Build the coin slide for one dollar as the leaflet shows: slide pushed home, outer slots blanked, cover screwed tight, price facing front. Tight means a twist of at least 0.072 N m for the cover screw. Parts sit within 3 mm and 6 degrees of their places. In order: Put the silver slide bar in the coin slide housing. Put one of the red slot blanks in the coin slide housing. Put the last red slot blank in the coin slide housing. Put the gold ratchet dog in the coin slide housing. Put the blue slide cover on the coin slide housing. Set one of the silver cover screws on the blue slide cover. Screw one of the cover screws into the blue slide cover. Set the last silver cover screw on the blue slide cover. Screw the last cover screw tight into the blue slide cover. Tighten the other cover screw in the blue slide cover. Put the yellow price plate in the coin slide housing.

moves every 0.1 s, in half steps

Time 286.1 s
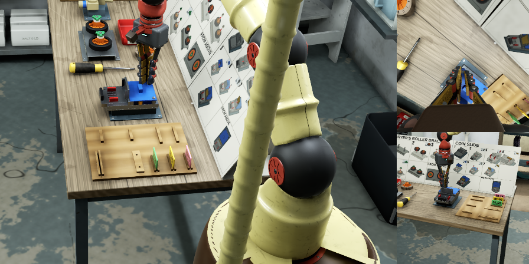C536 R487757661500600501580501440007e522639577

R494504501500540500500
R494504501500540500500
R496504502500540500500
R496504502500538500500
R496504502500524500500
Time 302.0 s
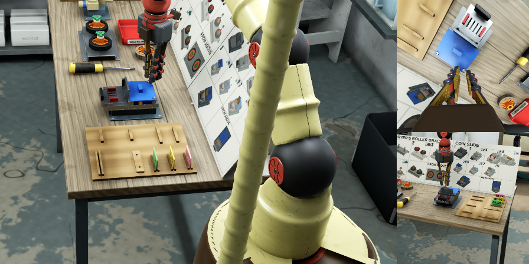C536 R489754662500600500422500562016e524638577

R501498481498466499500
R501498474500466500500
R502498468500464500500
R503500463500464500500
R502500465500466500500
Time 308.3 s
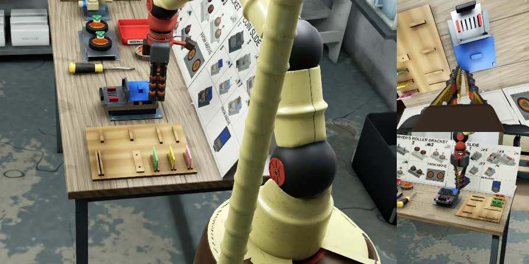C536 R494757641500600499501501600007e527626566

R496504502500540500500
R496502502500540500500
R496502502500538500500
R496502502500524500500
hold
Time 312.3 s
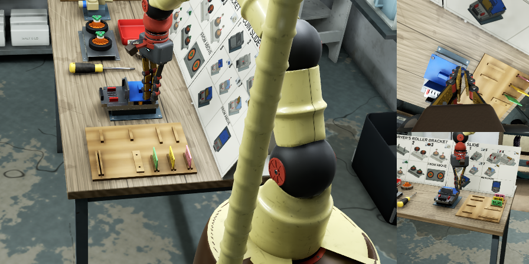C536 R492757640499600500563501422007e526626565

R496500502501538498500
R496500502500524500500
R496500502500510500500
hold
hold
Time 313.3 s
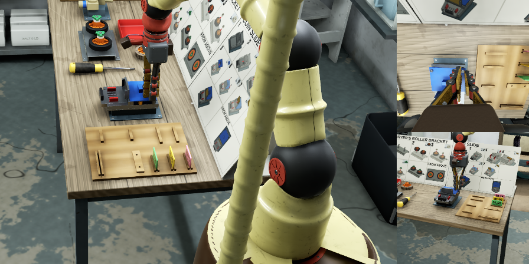C536 R491757640500600500525500403007e525627565

R496502502500540500500
R496500502500540500500
R498500503500538500500
R497500501500524500500
R497500501500510500500
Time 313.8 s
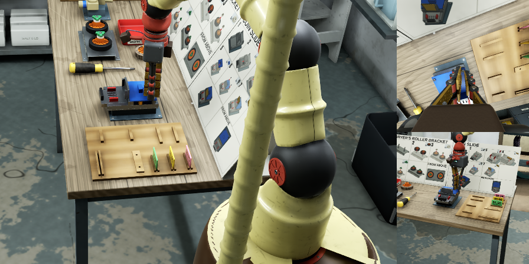C536 R491757641499600501494501400007e525627565

hold
hold
R497500501499500497514
R497500501499500497508
hold
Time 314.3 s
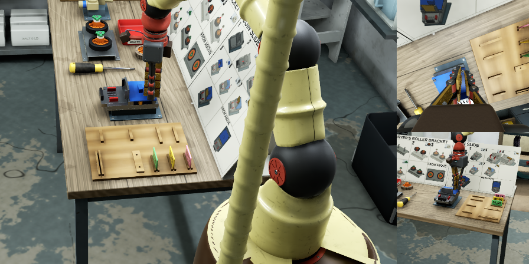C536 R491757641500600500493500400007e525627565

hold
hold
hold
hold
R497508501500500500500
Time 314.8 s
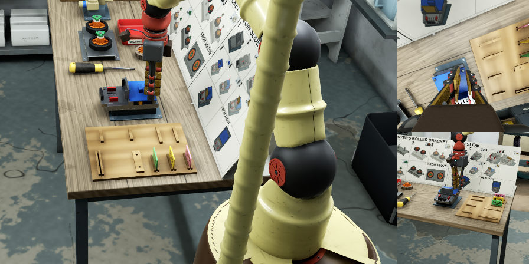C536 R491756641500600500493500400015e525627565

hold
hold
hold
R497496501500486500500
R498490499500470500500
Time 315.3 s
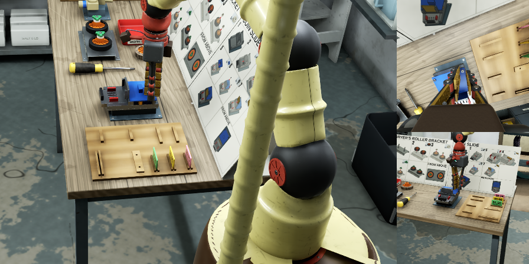C536 R491756640500600501496501400015e525627565

R497488498500464500500
R498492496498464499500
R498492492498462499500
R501492484500462500500
R504494472500464500500
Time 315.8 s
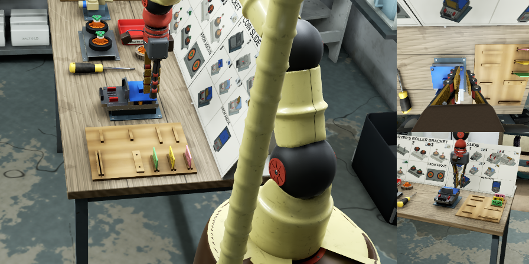C536 R492753639499600501529501404015e526624563

R509496461500464500500
R511500455500462500500
R512502453498462499500
R512504453498464499500
R512504453498464499500
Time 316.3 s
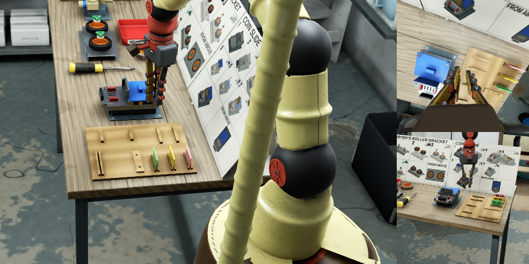C536 R495752627499600501559501419015e529618556

R516506448498464499500
R517506446498464499500
R516506443500464500500
R517508442500462500500
R517508442499462497500
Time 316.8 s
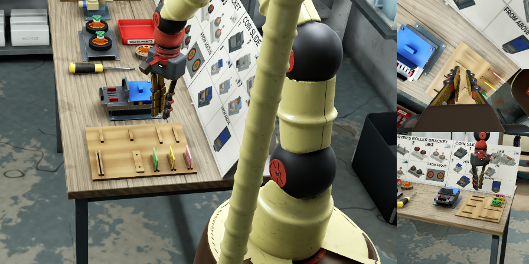C536 R500753613499600501582502443015e532612547

R517508446499464497500
R516510448498464499500
R514510450498464499500
R513510451498464499500
R511512455498462499500
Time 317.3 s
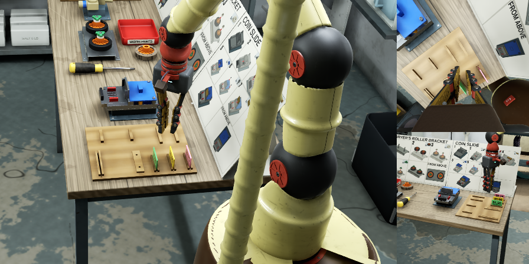C536 R505754599499600501596501472015e535608539

R509512461498462499500
R508512467498464499500
R506512473498464499500
R504514476500464500500
R502514479500464500500
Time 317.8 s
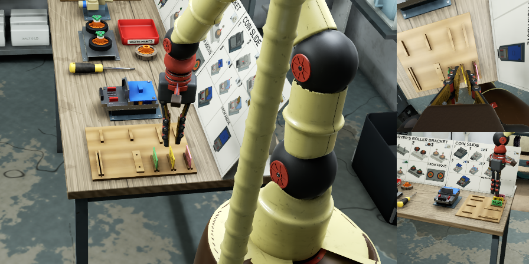C536 R508757590499600500600501506015e537606536

R501514481498468499500
R499516487498480499500e516492506
R499518490
R499514494500498500500
hold
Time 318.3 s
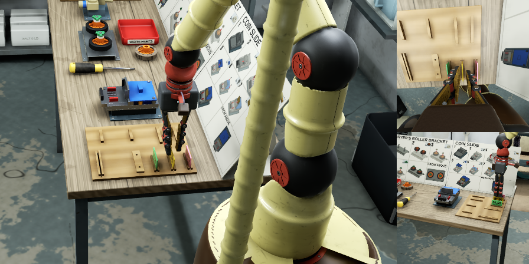C536 R509760587500600500598500521015e536606536

hold
hold
hold
R496506502500500500497
R496510502
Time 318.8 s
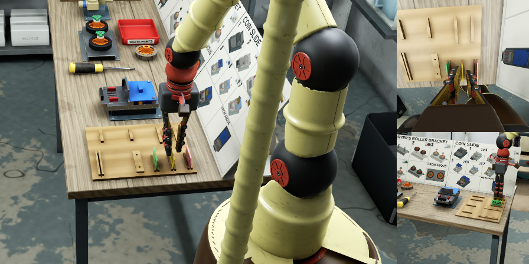C536 R509760587499600500598501522015e536606536

R496512499
R496512499
R497512498
R496510499
R497508501
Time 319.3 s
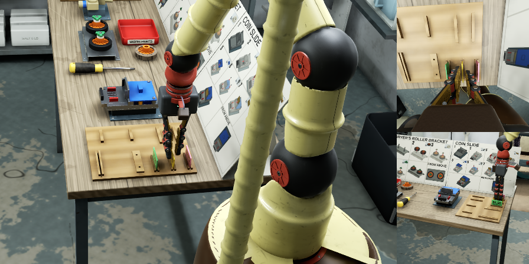C536 R508762587499600500598501522012e535608537

hold
R497504501
hold
hold
R496504499
R494506498498500499488
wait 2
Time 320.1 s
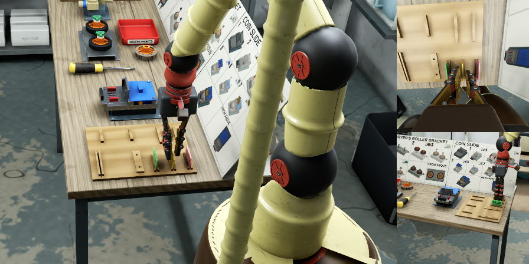C536 R508763586500600500598501521012e534608538

R496502502
hold
hold
hold
hold
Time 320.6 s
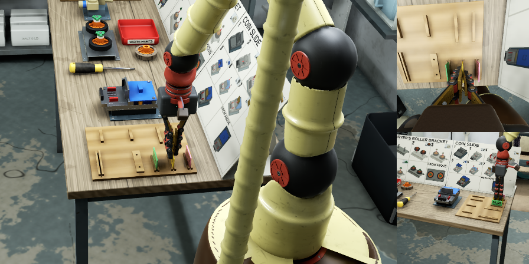C536 R508763586499600500598501521002e534608538

hold
hold
hold
hold
R497498501
R496494502
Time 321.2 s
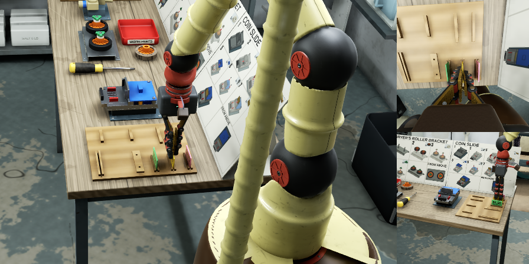C536 R508762586499600500598501522002e535608537

R496492502
R496492499
R496492499
R497494501
R497498501
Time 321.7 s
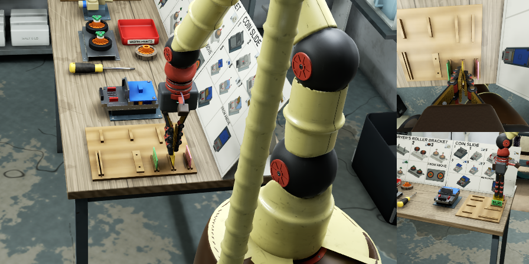C536 R508759586499600500598501522002e536606536

hold
hold
R493488510
R491474521
R487468530
R486472532
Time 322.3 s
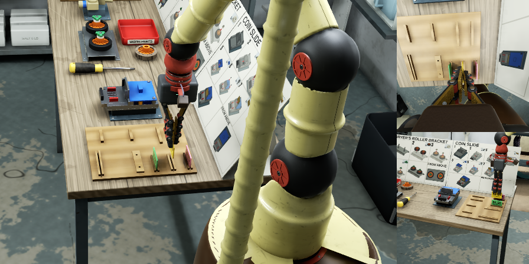C536 R507755590499600500598501521002e537605535

R486472536
R483474539
R478476543
R472478546
R463476552
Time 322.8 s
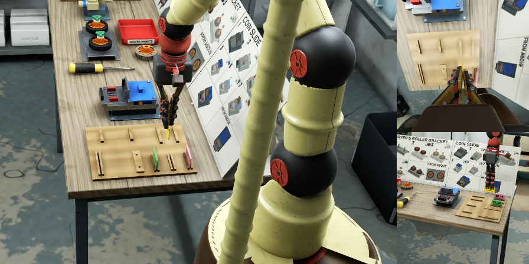C536 R503747600500600499598501521002e536605538

R455474557
R448476559
R445476564
R444480566
R443482568502500501500
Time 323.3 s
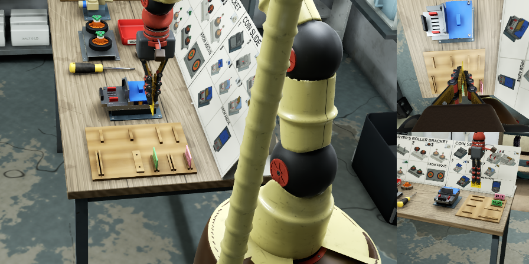C536 R491740615500600499598500521002e530609545

R450490565
R453496563
R458502563
R460504564
R464504565
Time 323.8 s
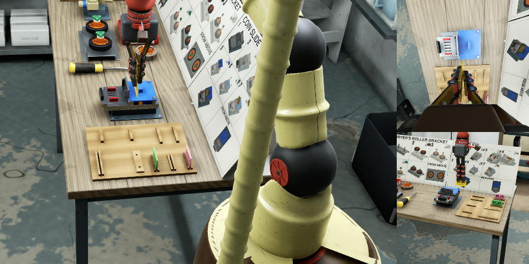C536 R480738632500600499598500521002e523617556

R466504562
R469502554
R473504544
R481506533
R486510524
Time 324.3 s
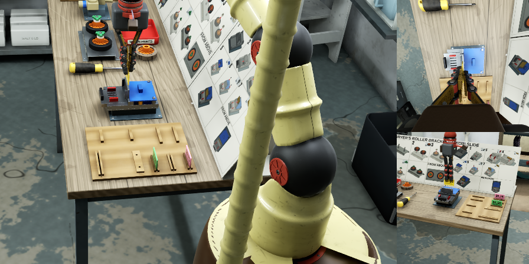C536 R473738644500600499598501521002e518625564

R491514518
R492514512
R494514506
hold
hold
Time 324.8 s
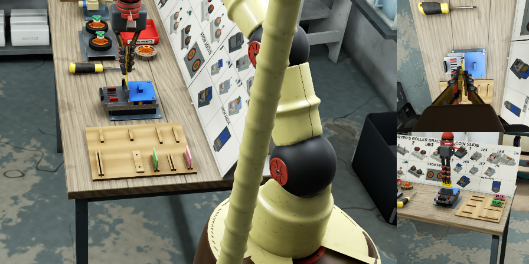C536 R472740647499600500598501521002e517628566

R497502501
hold
hold
R496506502
R496508502500498500500
R496510502
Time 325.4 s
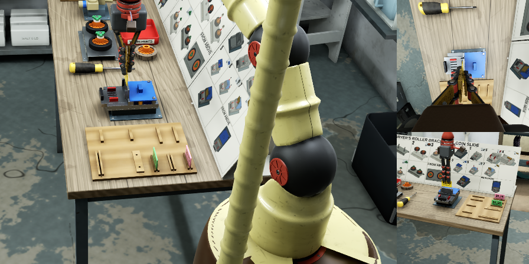C536 R472741647499600500598501522002e517628566

R494508501
R494508501
R494508501497500501500
R496508502
hold
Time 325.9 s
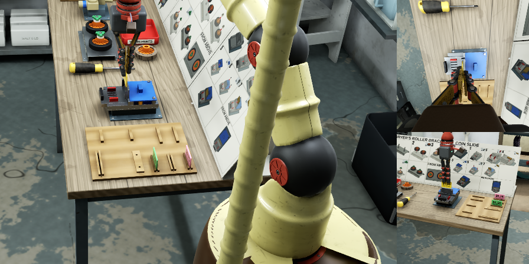C536 R472742647499600499597501522002e517629567

hold
hold
R496506499
R497508501
R497510501
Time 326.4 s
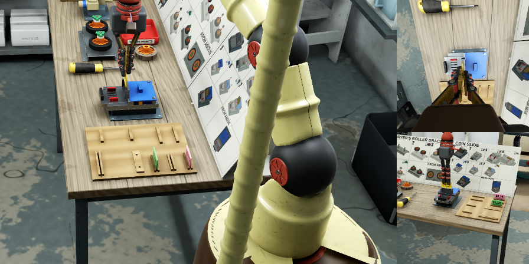C536 R472742647499600499597501522002e517629567

hold
R497508501
hold
R497506501
hold
hold
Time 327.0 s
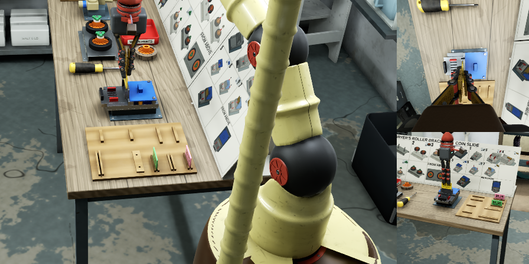C536 R472743647499600499597502522002e517629567

R494506501
hold
R494508501
R496508502
hold
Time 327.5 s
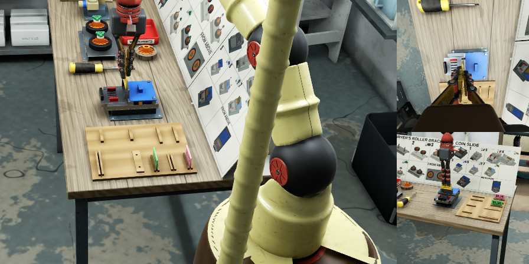C536 R472744647499600499597502522002e517630567

R497508501
hold
R497510501
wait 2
R497508501
R497506501
R499506502
